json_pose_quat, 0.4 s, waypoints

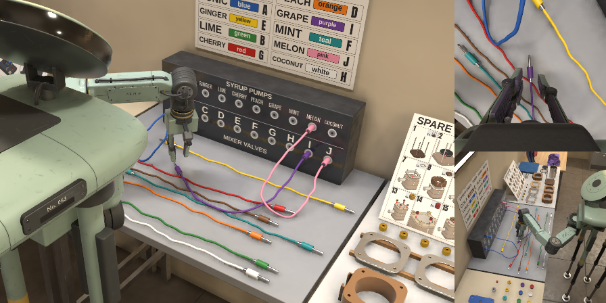R 674 97 79, 14 17 -98, 77 -64 0, 29. Base. Camera -423 -712 923, 73 43 -52, 53 -85 4
{"arm": {"position": [0.674, 0.097, 0.079], "rotation": [0.046, -0.900, -0.422, -0.100], "gripper": 0.029}, "base": [0.000, 0.000, 0.000]}

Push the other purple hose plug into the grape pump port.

{"arm": {"position": [0.698, 0.129, 0.059], "rotation": [0.047, -0.901, -0.420, -0.098], "gripper": 0.022}, "base": [0.001, 0.000, 0.000]}
